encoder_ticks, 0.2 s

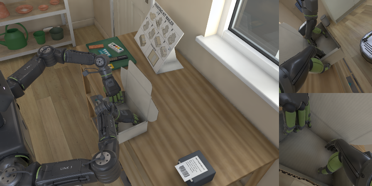R joints 102 25 -102 102 62 -72 80, 531 -41 816, 1 0 -100, 100 5 1, 77, tips 12 -1 124, 21 92 126, 4 91 125, -12 94 122, -27 95 107. L joints 97 39 -93 80 123 -68 -51, 521 123 839, -1 0 -100, -6 100 0, 14, tips 19 -38 124, 22 -66 128, 3 -67 129, -15 -66 122, -30 -102 104. Torso joints 231. Base. Camera 215 -768 1843, 34 62 -71, 89 -46 2
3212,2337,892,3204,2758,1229,2962,77,12,-1,124,21,92,126,4,91,125,-12,94,122,-27,95,107,3154,2492,987,2956,3451,1279,1467,14,19,-38,124,22,-66,128,3,-67,129,-15,-66,122,-30,-102,104,231,0,0,2048

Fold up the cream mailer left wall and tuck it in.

3200,2336,882,3203,2751,1234,2968,76,15,2,124,21,92,126,4,93,126,-12,93,122,-27,95,107,3155,2490,988,2953,3452,1278,1468,0,13,-41,124,21,-54,125,4,-54,125,-15,-62,121,-28,-104,102,231,0,0,2048
